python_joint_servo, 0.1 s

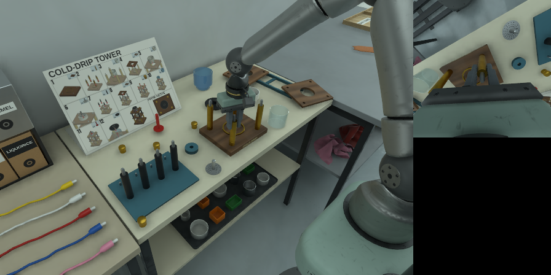R joints 29 34 39 112 -30 45 -132, 514 22 114, 0 0 -100, 35 94 0, 21. Torso joints 519. Base. Camera 30 561 690, 57 -49 -66, -65 -76 1
arm.servo_j([0.498, 0.594, 0.687, 1.947, -0.524, 0.785, -2.302])
arm.gripper.move(0.021)
torso.move(0.519)
base.move(0.000, 0.000, 0.000)

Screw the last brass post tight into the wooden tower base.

arm.servo_j([0.492, 0.591, 0.678, 1.947, -0.517, 0.783, -2.273])
arm.gripper.move(0.015)
